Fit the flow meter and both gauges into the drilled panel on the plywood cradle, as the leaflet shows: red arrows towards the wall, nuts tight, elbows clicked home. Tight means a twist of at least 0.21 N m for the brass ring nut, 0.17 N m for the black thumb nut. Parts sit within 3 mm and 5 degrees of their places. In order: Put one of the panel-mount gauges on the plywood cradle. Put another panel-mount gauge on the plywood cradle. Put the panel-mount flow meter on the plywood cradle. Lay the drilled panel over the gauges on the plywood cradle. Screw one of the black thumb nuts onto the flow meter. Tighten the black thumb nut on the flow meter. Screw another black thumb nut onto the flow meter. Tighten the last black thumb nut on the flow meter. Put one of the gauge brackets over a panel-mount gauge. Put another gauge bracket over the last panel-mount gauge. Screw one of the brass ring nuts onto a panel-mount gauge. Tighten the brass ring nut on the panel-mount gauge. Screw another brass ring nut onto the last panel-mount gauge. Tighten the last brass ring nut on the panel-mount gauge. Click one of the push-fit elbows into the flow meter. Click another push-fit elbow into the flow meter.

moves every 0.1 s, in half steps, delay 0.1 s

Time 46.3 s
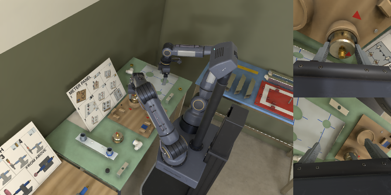C544 R552768577500600500510500400110e628696560 L510805564499597522400500496061e519712481

L506504492498502501500
hold
L507504488
hold
L506504486498500499500
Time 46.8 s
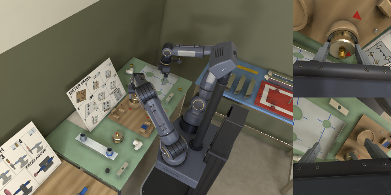C544 R552768577500600500510500400110e628696560 L510805564498597523400499497061e520711481

hold
L503506491
L502506493
L501506496
L500504500
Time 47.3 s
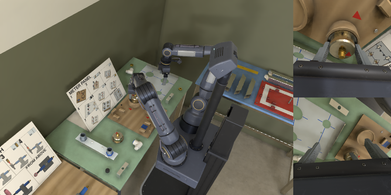C544 R553768577500600500510500400110e628696560 L510805564499597523400500497061e519712481

L498504501
L499504502
hold
hold
hold
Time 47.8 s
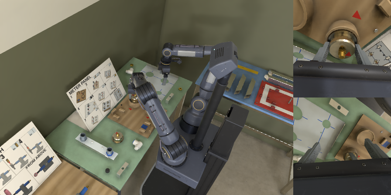C544 R553768577500600500510500400110e628696560 L510805564499598522400500497061e519712482

L499504498
L499504496
L499502496
L497502497
L494504494
hold
L491504492
L489504493
L487504491
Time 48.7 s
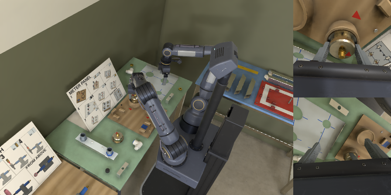C544 R553768577500600500510500400110e628696560 L509805564500598522400500497061e519712482

L485504492
L488504493499500502500
L490504495
L494504495
L497504497499500502500
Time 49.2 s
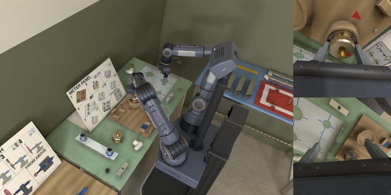C544 R553768577500600500510500400110e628696560 L509805564500597522400501498061e518712481

L501504496
L503504495
L503504497
L505502496
hold
